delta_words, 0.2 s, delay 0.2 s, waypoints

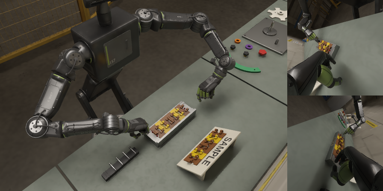R -33 1016 639, 29 95 -13, 74 -14 66, 1, tips 18 35 106, 18 59 107, 6 44 74, -10 40 65, -22 39 59. L 310 1016 865, 8 97 -25, 95 0 32, 32, tips 15 -14 124, 15 -79 125, 7 -43 74, -10 -40 66, -21 -40 59. Base. Camera 1066, -2 75 66, 100 3 0

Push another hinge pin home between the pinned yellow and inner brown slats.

R left 85 down 4 near 86 tipaway 2 ccw 1 tipright 1 open 3t500497500i500502500m500500501r500500501l500500500 L right 0 cw 1 open 1t500500500i500499500m500500500r500500500l500500500 B500500500
